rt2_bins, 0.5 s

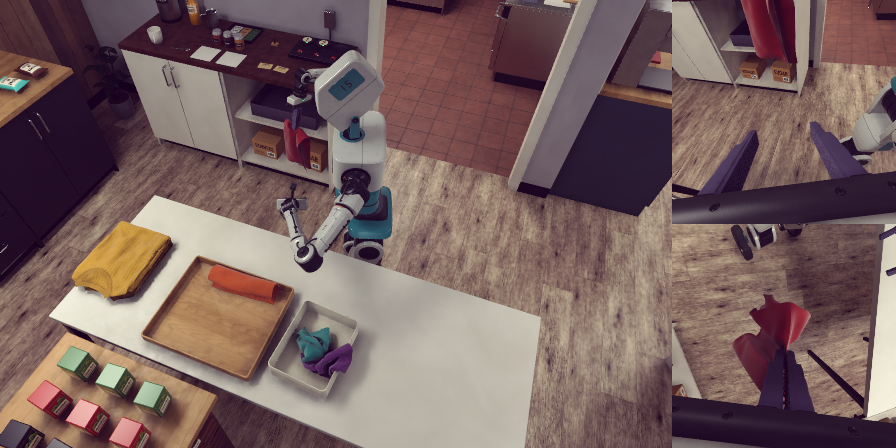R 353 -335 277, 18 19 -97, 55 79 26, 3. L 327 17 132, 4 -77 -64, -100 -5 0, 77. Base. Camera 56 1469 1721, 4 -64 -77, -100 -5 -1

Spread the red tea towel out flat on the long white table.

0 128 128 128 128 128 128 255 128 128 128 128 128 128 103 136 129 187
